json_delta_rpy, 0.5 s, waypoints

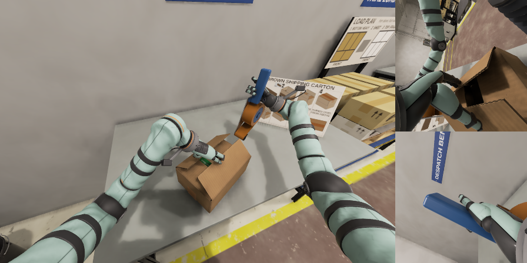R 642 -197 355, -28 87 41, 92 36 -14, 0, tips 55 80 66, 18 39 69, 4 37 62. L 456 -36 173, 41 -11 -91, 26 96 0, 81, tips 13 9 104, 17 -87 105, 3 -88 106. Base. Head 0 33. Camera 158 -2 563, 75 0 -66, 0 -100 0

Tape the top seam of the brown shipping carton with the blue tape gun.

{"right": {"position": {"x": -9.3, "y": 9.3, "z": -66.9}, "rotation": {"roll": 0.7, "pitch": 0.8, "yaw": -0.1}, "thumb": {"thumb_x": -1.8, "thumb_y": -0.1, "thumb_z": 0.4}, "index": {"index_x": 0.1, "index_y": -0.8, "index_z": -5.4}, "middle": {"middle_x": 0.1, "middle_y": 0.6, "middle_z": -5.7}}, "left": {"position": {"x": -1.1, "y": -0.4, "z": -51.2}, "rotation": {"roll": 0.0, "pitch": -0.1, "yaw": 0.1}, "thumb": {"thumb_x": 0.0, "thumb_y": 0.2, "thumb_z": 0.7}, "index": {"index_x": 0.0, "index_y": 0.1, "index_z": 0.0}, "middle": {"middle_x": 0.1, "middle_y": 0.1, "middle_z": 0.1}}, "base": {"forward": 0.0, "left": 0.2, "turn_left": 0.0}, "head": {"pan": 0.1, "tilt": 0.0}}
